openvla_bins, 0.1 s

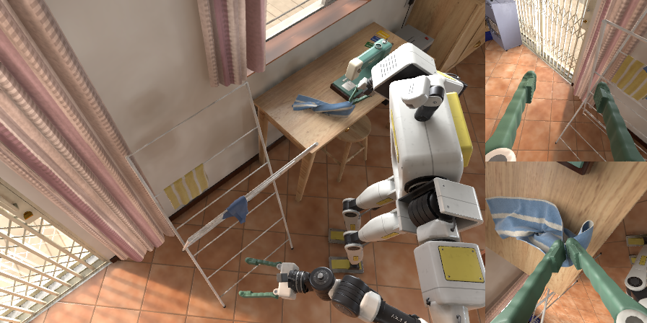R 623 -343 1965, -38 42 82, 88 45 18, 2. L 17 373 1109, -88 8 47, 19 -84 51, 90. Camera 2408, -4 -52 -85

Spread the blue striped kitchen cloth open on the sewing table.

128 129 128 127 128 130 0 128 128 128 128 128 128 183
